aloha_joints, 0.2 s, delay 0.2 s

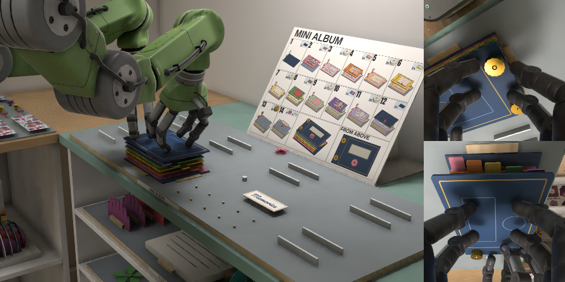R joints -28 -25 60 68 162 113 -6, 400 62 883, 1 37 -93, -100 2 0, 36, tips 18 -26 146, 18 26 146, -18 26 147, -18 -26 147. L joints -5 -36 53 91 51 -133 -66, 382 165 880, 6 -4 -100, 50 86 0, 31, tips 18 23 146, 18 -23 146, -18 -23 147, -18 23 146. Torso joints 767. Base. Camera -225 -936 1277, 55 77 -32, 81 -58 1
[-0.082, -0.625, 0.933, 1.588, 0.888, -2.322, -1.151, 0.24, 0.018, 0.023, 0.146, 0.018, -0.023, 0.146, -0.018, -0.023, 0.147, -0.018, 0.023, 0.146, -0.485, -0.443, 1.049, 1.192, 2.827, 1.964, -0.096, 0.29, 0.018, -0.026, 0.146, 0.018, 0.026, 0.146, -0.018, 0.026, 0.147, -0.018, -0.026, 0.147, 0.767, 0.000, 0.000, 0.000]

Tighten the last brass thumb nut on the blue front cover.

[-0.080, -0.707, 1.064, 1.494, 0.771, -2.234, -0.350, 0.25, 0.018, 0.023, 0.146, 0.018, -0.024, 0.146, -0.018, -0.023, 0.147, -0.018, 0.023, 0.146, -0.485, -0.445, 1.044, 1.193, 2.832, 1.953, -0.092, 0.30, 0.018, -0.026, 0.146, 0.018, 0.027, 0.148, -0.018, 0.026, 0.147, -0.018, -0.026, 0.147, 0.767, 0.000, 0.000, 0.000]
